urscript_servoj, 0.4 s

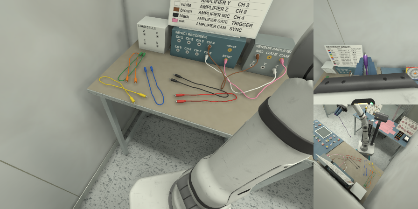R joints 80 3 34 49 88 -31, 290 -341 647, 84 -40 -37, -43 -90 1, 11. Torso joints 307. Base. Head -10 49. Camera 0 137 475, 64 -11 -76, -17 -98 0
servoj([1.3994, 0.0546, 0.6018, 0.8557, 1.5376, -0.5329])
rq_move(231)
set_torso([0.307])
set_base([0.000, 0.000, 0.0000])
set_head([-0.1748, 0.8594])

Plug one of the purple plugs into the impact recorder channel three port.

servoj([1.3990, 0.0541, 0.6027, 0.8550, 1.5373, -0.5332])
rq_move(255)
set_base([0.000, 0.000, -0.0001])
